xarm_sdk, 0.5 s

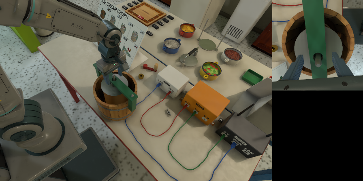R 418 4 238, 0 -1 -100, -99 -11 0, 60. Base. Camera 220 -376 786, 36 41 -84, 79 -61 4
arm.set_servo_cartesian([418.1, 4.0, 237.8, -179.9, -0.6, -84.0])
arm.set_gripper_position(461)
base.move(0.0, 0.0, 0.0)

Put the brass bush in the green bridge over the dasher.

arm.set_servo_cartesian([469.7, 17.8, 298.3, -179.9, -0.3, -93.8])
base.move(-0.1, 0.0, 0.0)
